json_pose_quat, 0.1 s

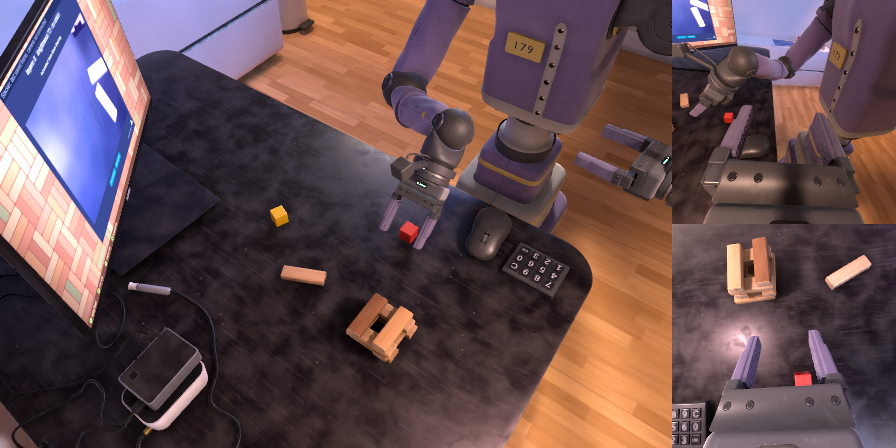R 436 -30 827, 72 1 -70, 2 -100 0, 54. L 241 160 967, -12 -99 -7, -99 12 -1, 68. Camera 861 208 1459, -46 -42 -78, -62 78 -5
{"right": {"position": [0.436, -0.030, 0.827], "rotation": [0.003, -0.921, -0.007, -0.390], "gripper": 0.054}, "left": {"position": [0.241, 0.160, 0.967], "rotation": [0.510, 0.483, -0.548, 0.454], "gripper": 0.068}}

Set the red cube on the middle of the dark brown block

{"right": {"position": [0.393, -0.042, 0.818], "rotation": [0.000, -0.923, -0.004, -0.384]}, "left": {"position": [0.241, 0.159, 0.967], "rotation": [0.509, 0.483, -0.549, 0.454]}}
